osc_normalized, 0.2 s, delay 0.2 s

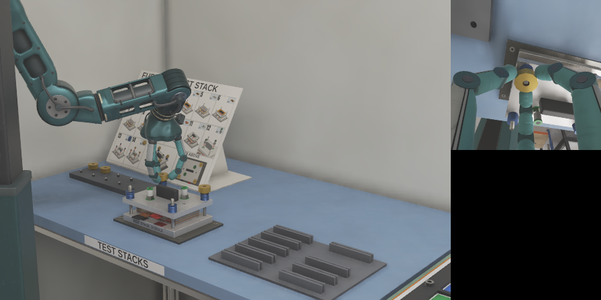R 252 -346 89, 0 0 -100, -83 -56 0, 28, tips 0 -22 152, 19 11 152, -20 12 153. Base. Camera -1459 -525 641, 96 1 -27, 1 -100 0

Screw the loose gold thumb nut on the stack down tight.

[0.000, 0.000, 0.000, 0.004, 0.001, -0.607, 0.88, 0.000, -0.008, 0.011, 0.016, 0.007, 0.009, -0.010, 0.011, 0.012, 0.000, 0.000, 0.000]
